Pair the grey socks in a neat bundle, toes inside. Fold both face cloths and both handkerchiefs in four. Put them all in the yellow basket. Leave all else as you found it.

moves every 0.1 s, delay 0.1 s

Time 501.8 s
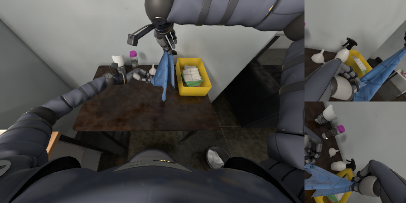C557 R519562358549586512469504595000t515542626i522551626m504549626r487547621l473549609e581516311 L498606359592526470469501405000t516457622i520443625m504445624r487448621l473446609e394589290 E500557

Lt500502501i500501499m500498501r500495500l500495500
Lt499515502i500491500m500489501r500489500l500488500
L499500500t499517502i500488500m500487501r500485500l500486500
Lt500515502r500488500
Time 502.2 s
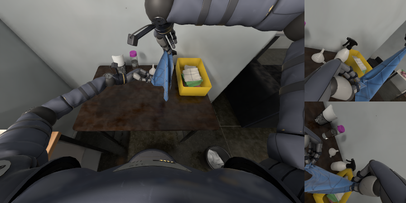C557 R519562358549586512469504595000t515542626i522551626m504549626r487547621l473549609e581516311 L498606359592526470469500405003t515461623i521443625m504442625r487443621l472441609e394589290 E500557

Ll500494500
Lt500502500
hold
hold
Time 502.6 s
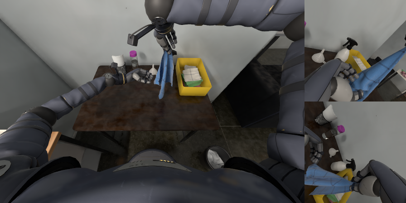C557 R519562358549586512469504595000t515542626i522551626m504549626r487547621l473549609e581516311 L497606359592526470469500405028t515475624i521432625m504432625r487431621l472430609e394589290 E500557

Lt500503500i500497500m500497500r500497500l500497500
L498499500
L495498501
L492499503l500499500
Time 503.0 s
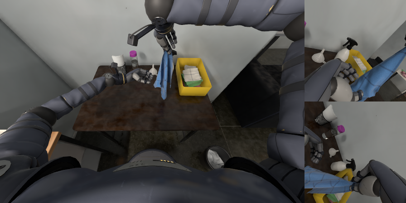C557 R519562358549586512469504595000t515542626i522551626m504549626r487547621l473549609e581516311 L497606359592526470469500405033t515477624i521429625m504429625r487429621l472427609e393588289 E500557

L489500504
L486501504500500499500
L484502505
L483504506
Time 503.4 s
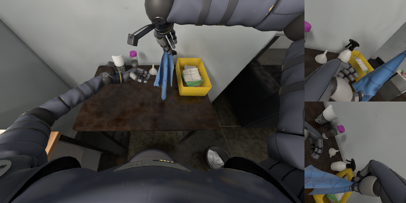C557 R519562358549586512469504595000t515542626i522551626m504549626r487547621l473549609e581516311 L491606361592525470469500405034t515477624i521429625m504429625r487428621l472427609e393589288 E500557

L484506505
L487505504
L491504503
hold
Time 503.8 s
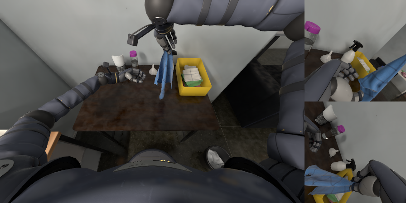C557 R519562358549586512469504595000t515542626i522551626m504549626r487547621l473549609e582516311 L485608363592525470469500405034t515477624i521429625m504429625r487428621l472427609e392590286 E500557

hold
hold
hold
hold
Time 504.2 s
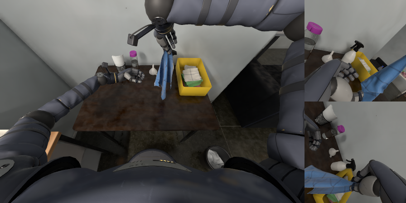C557 R519562358549586512469504595000t515542626i522551626m504549626r487547621l473549609e581516311 L484609363592525470469500405034t515477624i521429625m504429625r487428621l472427609e392591286 E500557

hold
hold
hold
hold
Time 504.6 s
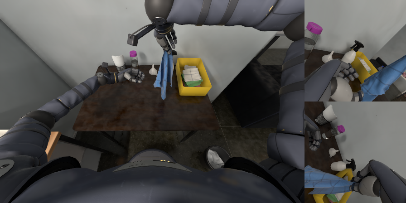C557 R519562358549586512469504595000t515542626i522551626m504549626r487547621l473549609e581516311 L484609363592525470469500405034t515477624i521429625m504429625r487428621l472427609e392591286 E500557

hold
hold
hold
hold
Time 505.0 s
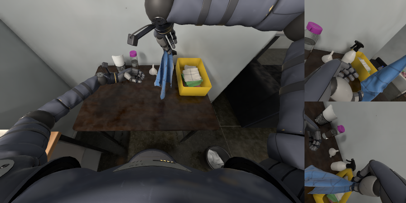C557 R519562358549586512469504595000t515542626i522551626m504549626r487547621l473549609e581516311 L484609363592525470469500405034t515477624i521429625m504429625r487428621l472427609e392591286 E500557

hold
hold
hold
hold
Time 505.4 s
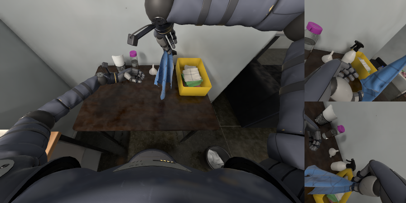C557 R519562358549586512469504595000t515542626i522551626m504549626r487547621l473549609e581516311 L484609363592525470469500405034t515477624i521429625m504429625r487428621l472427609e392591286 E500557

hold
hold
hold
hold
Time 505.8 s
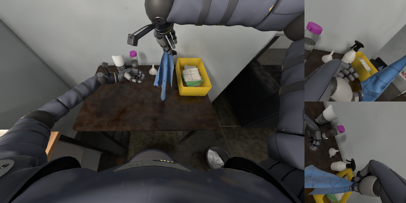C557 R519562358549586512469504595000t515542626i522551626m504549626r487547621l473549609e581516311 L484609363592525470469500405034t515477624i521429625m504429625r487428621l472427609e392591286 E500557

hold
hold
hold
hold
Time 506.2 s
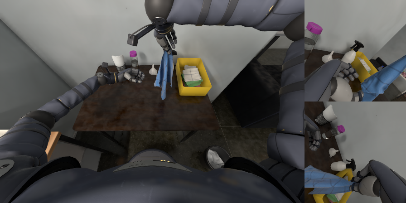C557 R519562358549586512469504595000t515542626i522551626m504549626r487547621l473549609e581516311 L484609363592525470469500405034t515477624i521429625m504429625r487428621l472427609e392591286 E500557

hold
hold
hold
hold
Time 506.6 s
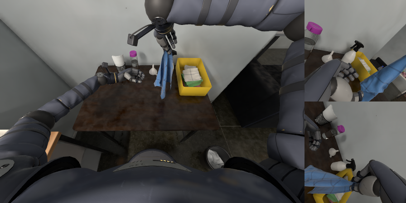C557 R519562358549586512469504595000t515542626i522551626m504549626r487547621l473549609e581516311 L484609363592525470469500405034t515477624i521429625m504429625r487428621l472427609e392591286 E500557

hold
hold
hold
hold
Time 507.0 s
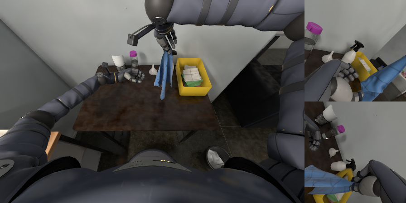C557 R519562358549586512469504595000t515542626i522551626m504549626r487547621l473549609e581516311 L484609363592525470469500405034t515477624i521429625m504429625r487428621l472427609e392591286 E500557

hold
hold
hold
hold
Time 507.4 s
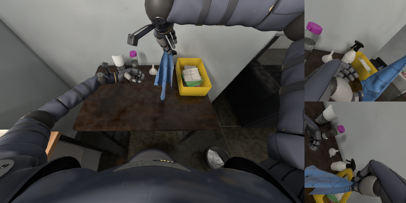C557 R519562358549586512469504595000t515542626i522551626m504549626r487547621l473549609e581516311 L484609363592525470469500405034t515477624i521429625m504429625r487428621l472427609e392591286 E500557

hold
hold
hold
hold
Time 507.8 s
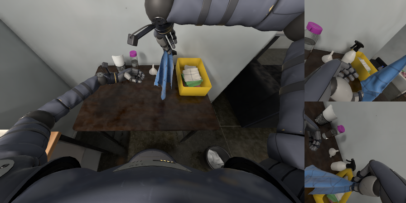C557 R519562358549586512469504595000t515542626i522551626m504549626r487547621l473549609e581516311 L484609363592525470469500405034t515477624i521429625m504429625r487428621l472427609e392591286 E500557

hold
hold
hold
hold
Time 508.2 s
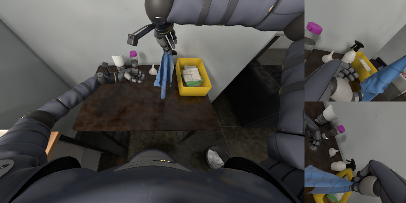C557 R519562358549586512469504595000t515542626i522551626m504549626r487547621l473549609e581516311 L484609363592525470469500405034t515477624i521429625m504429625r487428621l472427609e392591286 E500557

hold
hold
hold
hold
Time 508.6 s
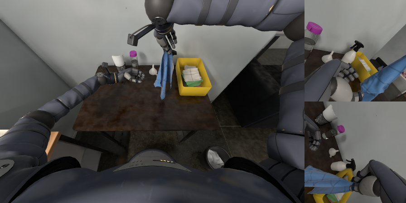C557 R519562358549586512469504595000t515542626i522551626m504549626r487547621l473549609e581516311 L484609363592525470469500405034t515477624i521429625m504429625r487428621l472427609e392591286 E500557

hold
hold
hold
hold
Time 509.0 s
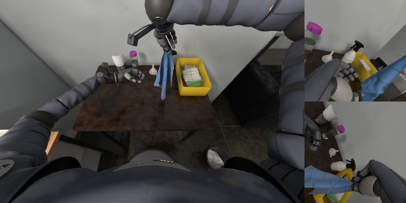C557 R519562358549586512469504595000t515542626i522551626m504549626r487547621l473549609e581516311 L484609363592525470469500405034t515477624i521429625m504429625r487428621l472427609e392591286 E500557

hold
hold
hold
hold
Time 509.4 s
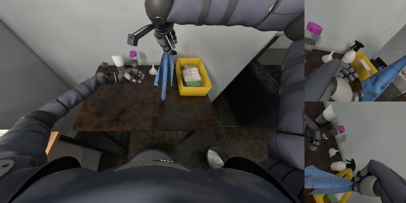C557 R519562358549586512469504595000t515542626i522551626m504549626r487547621l473549609e581516311 L484609363592525470469500405034t515477624i521429625m504429625r487428621l472427609e392591286 E500557

hold
hold
hold
hold
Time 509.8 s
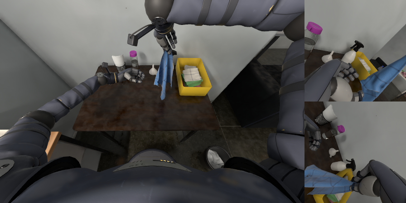C557 R519562358549586512469504595000t515542626i522551626m504549626r487547621l473549609e581516311 L484609363592525470469500405034t515477624i521429625m504429625r487428621l472427609e392591286 E500557

hold
hold
hold
hold
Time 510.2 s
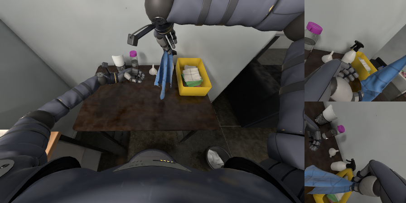C557 R519562358549586512469504595000t515542626i522551626m504549626r487547621l473549609e581516311 L484609363592525470469500405034t515477624i521429625m504429625r487428621l472427609e392591286 E500557

hold
hold
hold
hold
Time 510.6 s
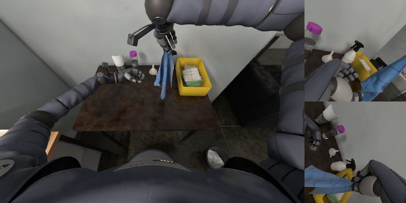C557 R519562358549586512469504595000t515542626i522551626m504549626r487547621l473549609e581516311 L484609363592525470469500405034t515477624i521429625m504429625r487428621l472427609e392591286 E500557

hold
hold
hold
hold
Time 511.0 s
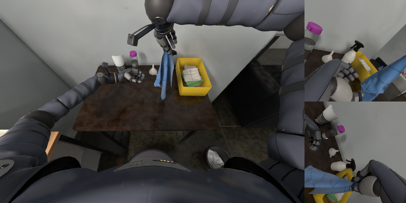C557 R519562358549586512469504595000t515542626i522551626m504549626r487547621l473549609e581516311 L484609363592525470469500405034t515477624i521429625m504429625r487428621l472427609e392591286 E500557

hold
R499500500501501498500
R499500500502501495500
R498500500502502492500 L499500500
R499500501503503490500
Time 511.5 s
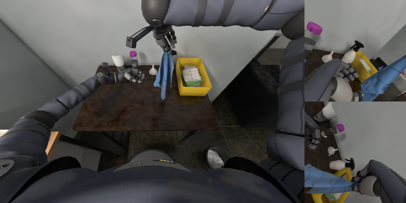C557 R518562358555582513471505596000t515542626i522551626m504549626r487547621l473549609e578515312 L484609363592525470469500405034t515477624i521429625m504429625r487428621l472427609e392591286 E500557

R498500501504503489500
R498501501504504488500
R499501501504504487500
R498501501504504488500
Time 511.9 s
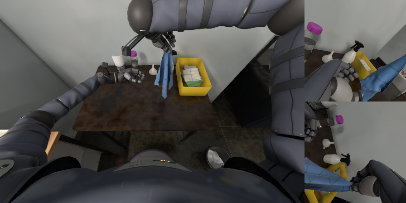C557 R518562359568572514477504597000t515542626i522551626m504549626r487547621l473549609e571513313 L484609363592525470469500405034t515477624i521429625m504429625r487428621l472427609e392591286 E500557

R498501501504504488500
R499500501504503488500e477494499
R499500501504503488500e476490496
R499501501503503489500e476489495
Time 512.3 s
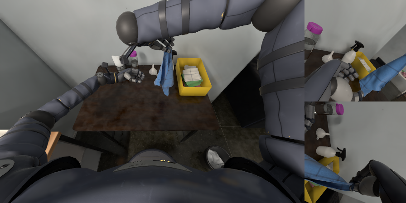C557 R518562359581557514482502598000t515542626i522551626m504549626r487547621l473549609e561512313 L484609363592525470469500405034t515477624i521429625m504429625r487428621l472427609e392591286 E500557

R499501501502503492500
R500500501502502494500
hold
hold
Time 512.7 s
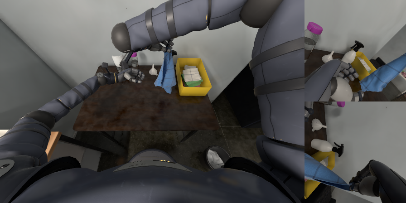C557 R518562360587547512486500599000t515542626i522551626m504549626r487547621l473549609e552510312 L484609363592525470469500405034t515477624i521429625m504429625r487428621l472427609e392591286 E500557

R500500499
hold
hold
hold
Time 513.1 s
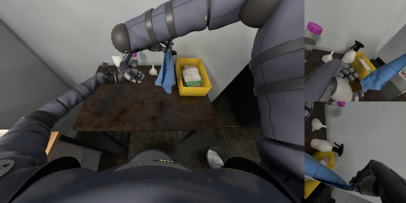C557 R518562360587547512486500599000t515542626i522551626m504549626r487547621l473549609e552510312 L484609363592525470469500405034t515477624i521429625m504429625r487428621l472427609e392591286 E500557

hold
hold
hold
hold
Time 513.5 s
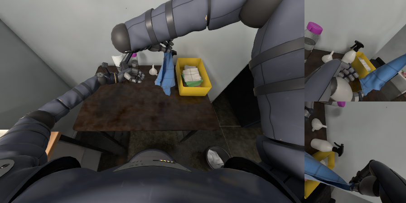C557 R518562360587547512486500599000t515542626i522551626m504549626r487547621l473549609e552510312 L484609363592525470469500405034t515477624i521429625m504429625r487428621l472427609e392591286 E500557

hold
hold
hold
hold
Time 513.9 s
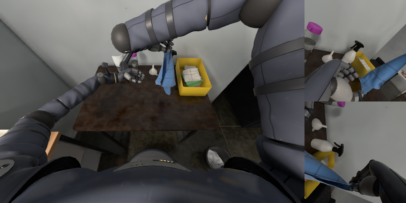C557 R518562360587547512486500599000t515542626i522551626m504549626r487547621l473549609e552510312 L484609363592525470469500405034t515477624i521429625m504429625r487428621l472427609e392591286 E500557

hold
hold
hold
hold
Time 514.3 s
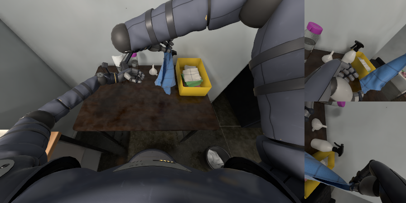C557 R518562360587547512486500599000t515542626i522551626m504549626r487547621l473549609e552510312 L484609363592525470469500405034t515477624i521429625m504429625r487428621l472427609e392591286 E500557

hold
hold
hold
hold
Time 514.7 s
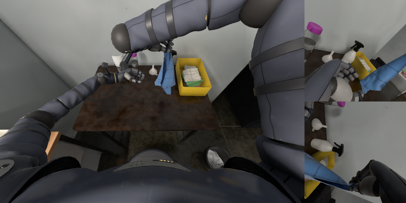C557 R518562360587547512486500599000t515542626i522551626m504549626r487547621l473549609e552510312 L484609363592525470469500405034t515477624i521429625m504429625r487428621l472427609e392591286 E500557

hold
hold
hold
hold
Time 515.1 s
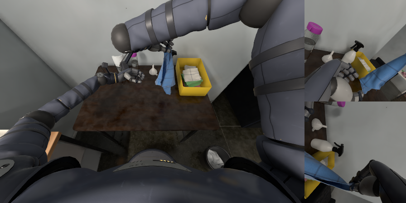C557 R518562360587547512486500599000t515542626i522551626m504549626r487547621l473549609e552510312 L484609363592525470469500405034t515477624i521429625m504429625r487428621l472427609e392591286 E500557

hold
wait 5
R500500500498502502500
R500500500496504504500
R500500500494505506500e499496498
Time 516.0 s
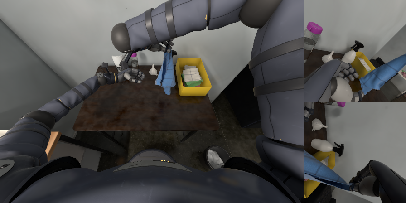C557 R518562360587548511487501599000t515542626i522551626m504549626r487547621l473549609e553510312 L484609363592525470469500405034t515477624i521429625m504429625r487428621l472427609e392591286 E500557

R500499500493507507500e497492495
R500499500492508508500
R500500500491508509500
R501500500491509509500
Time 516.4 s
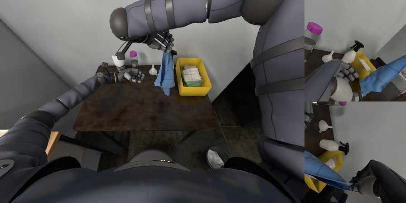C557 R518562359581559494498513599000t515542626i522551626m504549626r487547621l473549609e553509312 L484609363592525470469500405034t515477624i521429625m504429625r487428621l472427609e392591286 E500557

R501500500491509509500
R501500500491509509500
R501500500491509509500t501518494e501500500
R501501500491509509500e499496498
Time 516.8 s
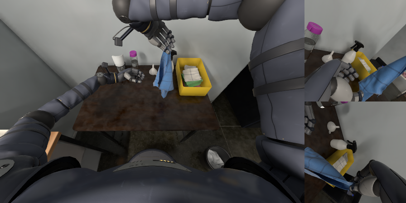C557 R518563358571566477507525597000t515542626i522551626m504549626r487547621l473549609e554511313 L484609363592525470469500405034t515477624i521429625m504429625r487428621l472427609e392590286 E500557

R501500500491509509500
R501501500491509510500
R502501500490508510500
R502501500490508509500
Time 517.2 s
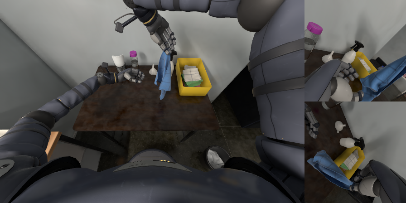C557 R517563358557571459516540590000t515542626i522551626m504549627r487547621l473549609e555512313 L484609363592525470469500405034t515477624i521429625m504429625r487428621l472427609e392591286 E500557

R501501500491509509500
R501501499492509508500
R501501499492507507500
R501501500494506506500
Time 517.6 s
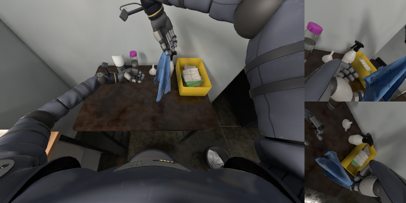C557 R517564357538571440521556580000t515542626i522551626m504549627r487547621l473549609e556517315 L484609363592525470469500405034t515477624i521429625m504429625r487428621l472427609e392591286 E500557

R501501500496505505500
hold
hold
hold
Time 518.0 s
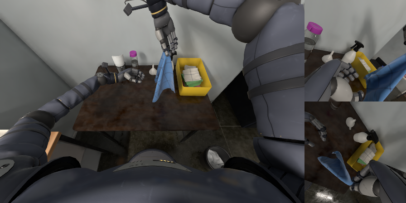C557 R517564357531569435522562576000t515542626i522551626m504549627r487547621l473549609e557519316 L484609363592525470469500405034t515477624i521429625m504429625r487428621l472427609e392591286 E500557

hold
R500500500499500500500
hold
R500500500500500500500
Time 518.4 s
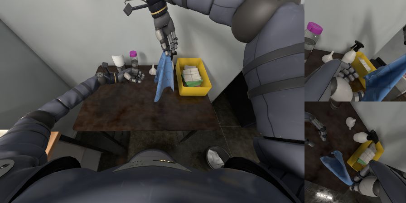C557 R517564357531569434522562575000t515542626i522551626m504549627r487547621l473549609e556519316 L484609363592525470469500405034t515477624i521429625m504429625r487428621l472427609e392591286 E500557

hold
hold
hold
hold
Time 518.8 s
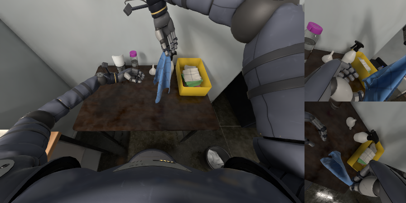C557 R517564357531569435522562575000t515542626i522551626m504549627r487547621l473549609e557519316 L484609363592525470469500405034t515477624i521429625m504429625r487428621l472427609e392591286 E500557

hold
hold
hold
hold
